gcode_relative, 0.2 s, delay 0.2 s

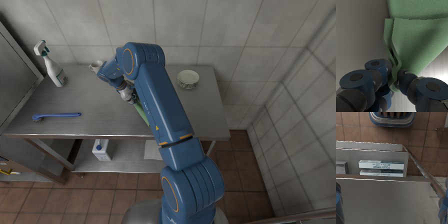R 379 11 1100, 0 0 -100, 0 100 0, 115, tips 0 -72 116, 15 70 117, -15 70 117. L -208 666 999, 36 18 -92, 4 -98 -17, 0, tips 0 13 117, 16 -10 120, -17 -8 120. Camera -21 76 1633, -1 62 -79, 100 1 0

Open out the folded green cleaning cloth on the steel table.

T2 G91 G1 X-15.6 Y0.9 Z-11.7 A0.8 B-0.8 C0.4 S0.1
